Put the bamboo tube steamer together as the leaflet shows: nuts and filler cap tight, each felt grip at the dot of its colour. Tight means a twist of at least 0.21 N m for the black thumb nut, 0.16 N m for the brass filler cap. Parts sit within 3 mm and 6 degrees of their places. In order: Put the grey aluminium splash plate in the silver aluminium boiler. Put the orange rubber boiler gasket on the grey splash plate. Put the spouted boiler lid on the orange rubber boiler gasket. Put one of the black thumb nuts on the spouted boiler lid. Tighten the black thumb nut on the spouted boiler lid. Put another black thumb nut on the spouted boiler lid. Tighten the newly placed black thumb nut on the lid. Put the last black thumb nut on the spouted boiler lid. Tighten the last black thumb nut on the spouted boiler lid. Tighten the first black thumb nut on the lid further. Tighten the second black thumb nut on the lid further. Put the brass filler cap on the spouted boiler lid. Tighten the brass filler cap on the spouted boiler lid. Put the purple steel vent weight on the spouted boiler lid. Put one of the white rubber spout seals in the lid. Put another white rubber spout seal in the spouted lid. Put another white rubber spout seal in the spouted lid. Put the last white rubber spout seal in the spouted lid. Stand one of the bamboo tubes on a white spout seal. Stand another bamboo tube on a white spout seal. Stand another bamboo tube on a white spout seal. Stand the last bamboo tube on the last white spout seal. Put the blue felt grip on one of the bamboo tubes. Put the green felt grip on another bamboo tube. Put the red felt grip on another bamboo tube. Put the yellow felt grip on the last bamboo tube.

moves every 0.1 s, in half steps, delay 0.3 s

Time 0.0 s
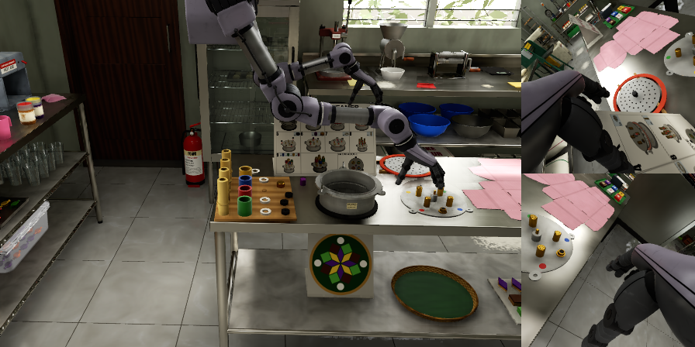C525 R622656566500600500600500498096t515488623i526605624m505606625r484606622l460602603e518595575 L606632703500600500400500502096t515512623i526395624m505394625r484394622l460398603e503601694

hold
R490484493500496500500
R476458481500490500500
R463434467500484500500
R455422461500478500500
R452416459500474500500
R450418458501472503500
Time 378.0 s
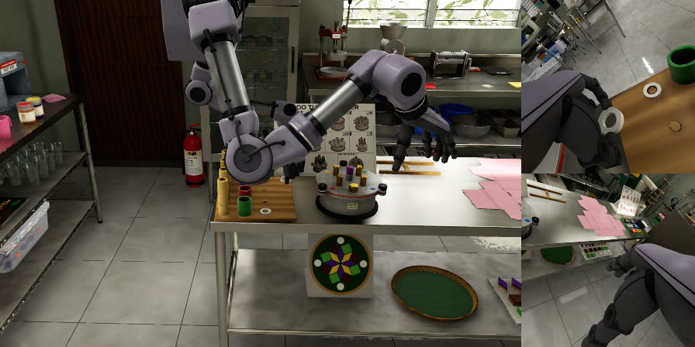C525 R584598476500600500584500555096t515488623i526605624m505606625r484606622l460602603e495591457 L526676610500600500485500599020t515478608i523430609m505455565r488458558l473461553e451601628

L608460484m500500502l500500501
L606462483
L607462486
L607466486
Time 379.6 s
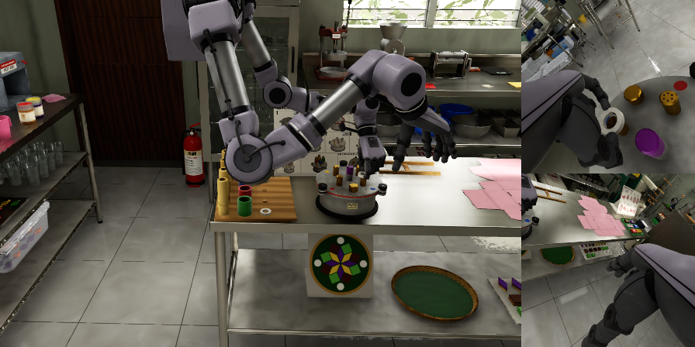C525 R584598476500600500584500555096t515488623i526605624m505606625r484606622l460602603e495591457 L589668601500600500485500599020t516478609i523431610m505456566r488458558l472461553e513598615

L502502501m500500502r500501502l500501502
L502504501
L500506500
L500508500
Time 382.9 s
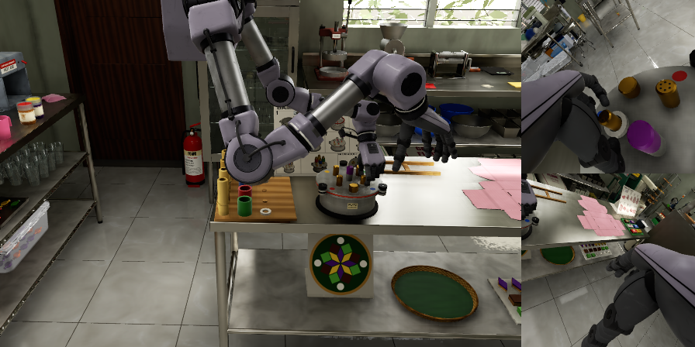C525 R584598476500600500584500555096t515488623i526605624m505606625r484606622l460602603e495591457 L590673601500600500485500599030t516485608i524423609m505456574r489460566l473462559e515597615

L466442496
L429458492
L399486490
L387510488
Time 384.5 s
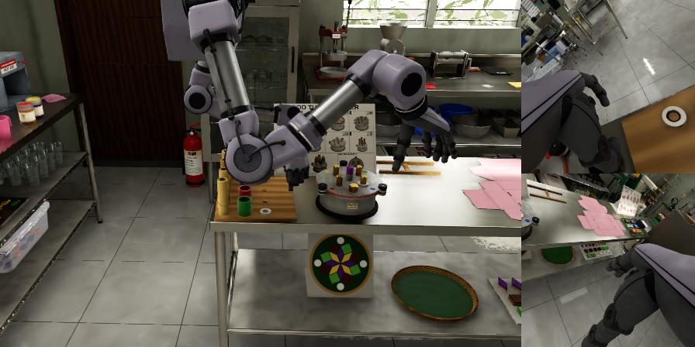C525 R584598476500600500584500555096t515488623i526605624m505606625r484606622l460602603e495591457 L523676594500600500485500599030t516485608i524423609m505456574r489460566l473462559e450602609

L466542496
L488520498
hold
hold
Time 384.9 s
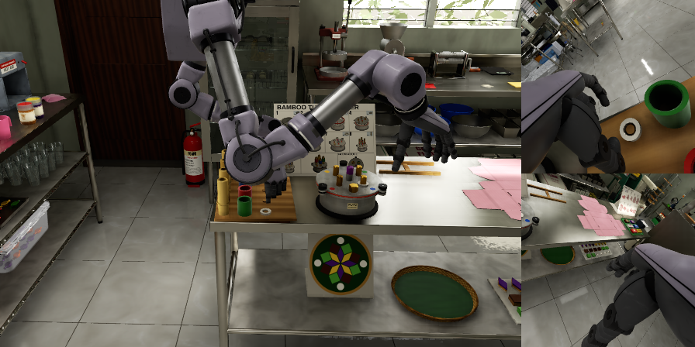C525 R583598476500600500584500555096t515488623i526605624m505606625r484606622l460602603e495591457 L506687592500600500485500599030t516485608i524423609m505456574r489460566l473462559e439597607

hold
hold
L502520501
L503538504
L504544502
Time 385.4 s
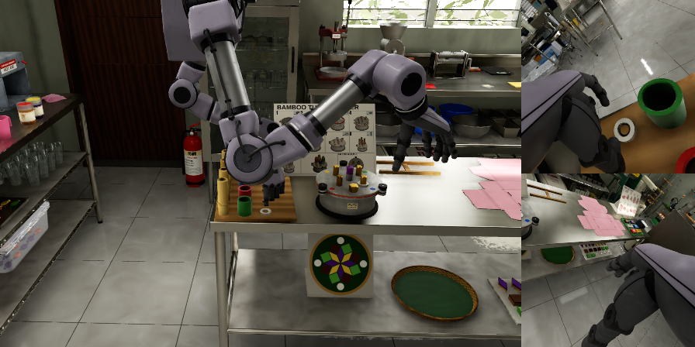C525 R584598476500600500584500555096t515488623i526605624m505606625r484606622l460602603e495591457 L505688592500600500485500599030t516485608i524423609m505456574r489460566l473462559e438597607

L501538498
L501532498
L500524500
L502514501
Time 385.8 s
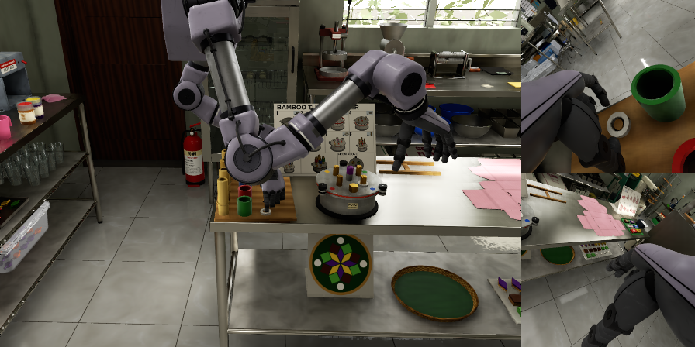C525 R584598476500600500584500555096t515488623i526605624m505606625r484606622l460602603e495591457 L506696592500600500485500599030t516485608i524423609m505456574r489460566l473462559e443599608

hold
L500502500
hold
Lt500498500i500502500
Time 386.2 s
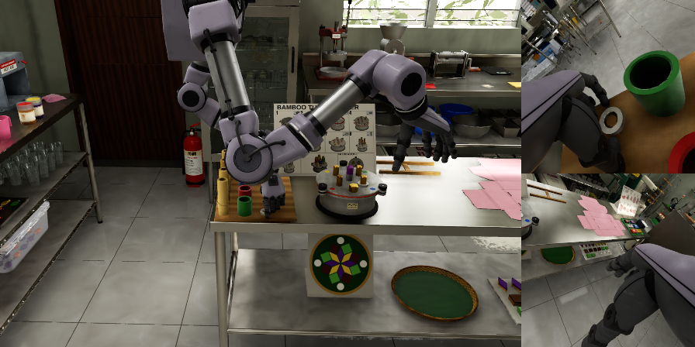C525 R584598476500600500584500555096t515488623i526605624m505606625r484606622l460602603e495591457 L506700592500600500485500599030t516485608i524423609m505456574r489460566l473462559e445600609

L498502499t500495500i500505500
L496504498
Lt500495500i500504500
L496504500t500496500i500504501
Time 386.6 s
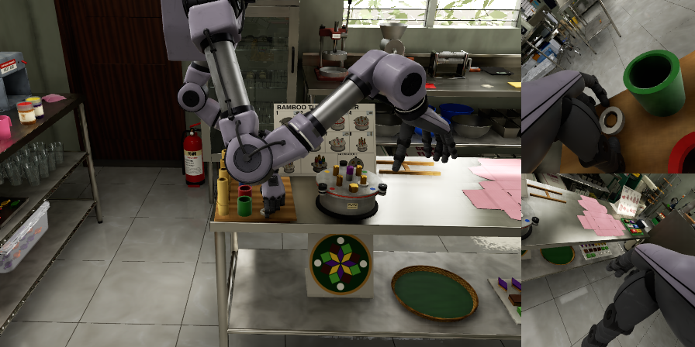C525 R584598476500600500584500555096t515488623i526605624m505606625r484606622l460602603e495591457 L506700592500600500485500599029t516484608i524424609m505456574r489460566l473462559e445600609

Lt500496500i500504501
Li500504501
Lt500501500i500501500
Lt500498499i500503499m500500498r500500498l500500498
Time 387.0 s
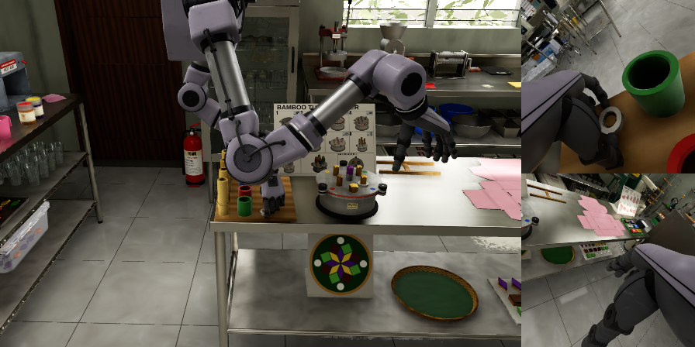C525 R584598476500600500584500555096t515488623i526605624m505606625r484606622l460602603e495591457 L506700592500600500485500599021t516479608i523429609m505456574r489460566l473462559e445600608

Lm500500497r500500497
L499502502t501496500i500504500m500500497l500500497
L499502502m500500497r500500497
L499500502
L499486502i500504499m500500497r500500497l500500498
L500470500
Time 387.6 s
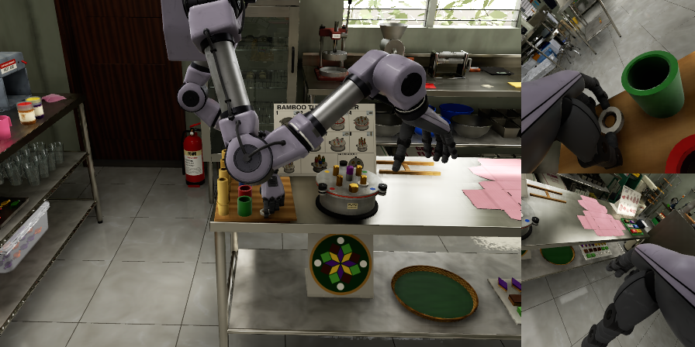C525 R584598476500600500584500555096t515488623i526605624m505606625r484606622l460602603e495591457 L506700592500600500485500599020t515478608i523430609m505456571r489460563l473462557e445600608

L503454499t500497499i500503499m500500497r500499498l500500498
L506442501l500499499
L519430508r500499500
L534422513m500500501
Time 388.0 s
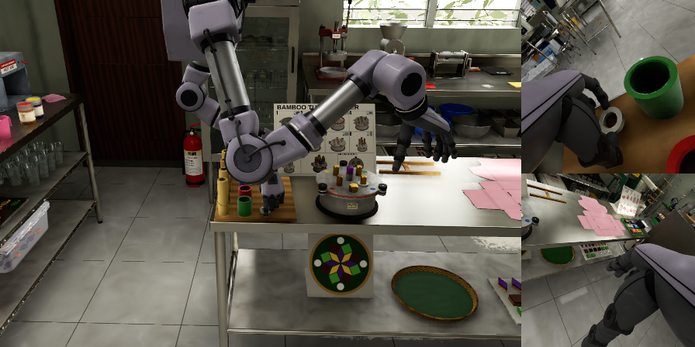C525 R584598476500600500584500555096t515488623i526605624m505606625r484606622l460602603e495591457 L506696592500600500485500599020t516478608i523430609m505456568r489460560l473462555e442598608

L557422521
L576428527
L591444532t501496499i500504499m500500499r500499499
L601458535t501497499i500503499l500499499
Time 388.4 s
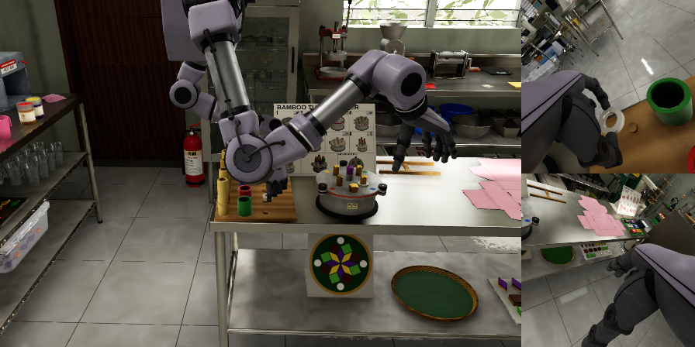C525 R584598476500600500584500555096t515488623i526605624m505606625r484606622l460602603e495591457 L509683593500600500485500599020t515478608i523430609m505456566r488459560l473461554e439597608

L605468537t501498500
L603472536m500500501r500501501l500500501
L605472537t500498500
L603472536
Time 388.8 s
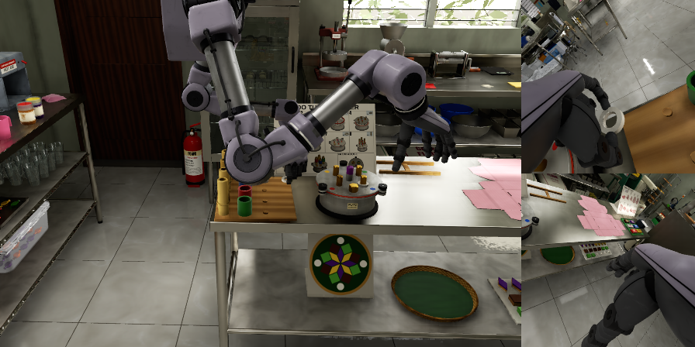C525 R584598476500600500584500555096t515488623i526605624m505606625r484606622l460602603e495591457 L529670601500600500485500599020t515478608i523430609m505456566r488458559l473461553e454603618

L603472536
L601474535
L603472536
L603474536
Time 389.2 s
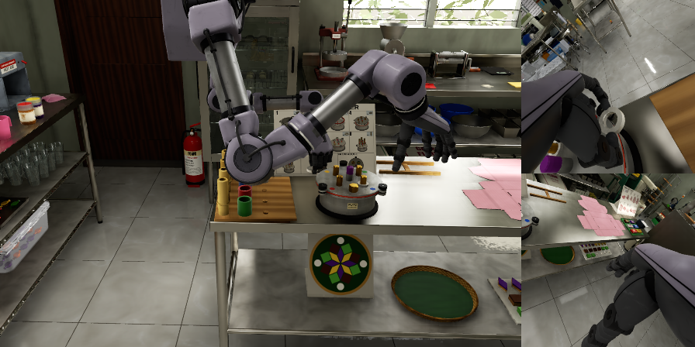C525 R584598476500600500584500555096t515488623i526605624m505606625r484606622l460602603e495591457 L551664608500600500485500599020t515478609i523430609m505456567r488459560l473461555e474605626

L604482534
L601492535
L581514527
L556534518
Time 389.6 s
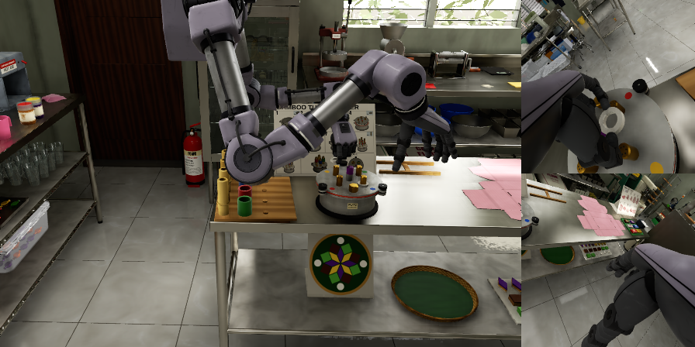C525 R584598476500600500584500555096t515488623i526605624m505606625r484606622l460602603e495591457 L572659616500600500485500599020t515478609i523430609m505456567r488459560l473461555e496602630

L528546508t501497499
L512542504t501496499i500504499m500500499l500500499
L499528502t501495499r500499499
Lm500500498r500499498l500500498
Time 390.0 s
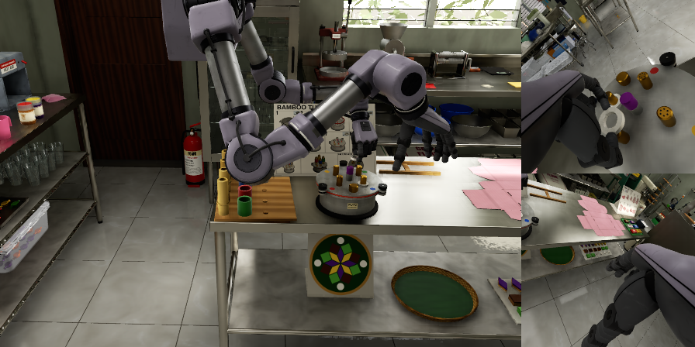C525 R584598476500600500584500555096t515488623i526605624m505606625r484606622l460602603e495591457 L587662621500600500485500599020t515478609i523430609m505456567r488459560l473461555e510597630

Lt501497499i500503499
L500500500t500497499m500500501r500500501l500500501
L502500501
L506498501
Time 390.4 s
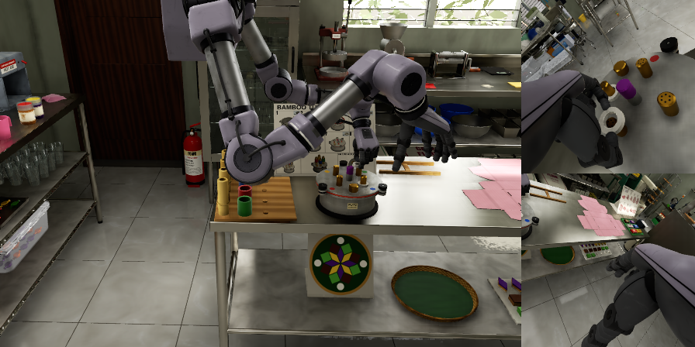C525 R584598476500600500584500555096t515488623i526605624m505606625r484606622l460602603e495591457 L588668621500600500485500599019t515478608i523430609m505456566r488458559l473461553e514596629

L512496502
hold
hold
L500500500
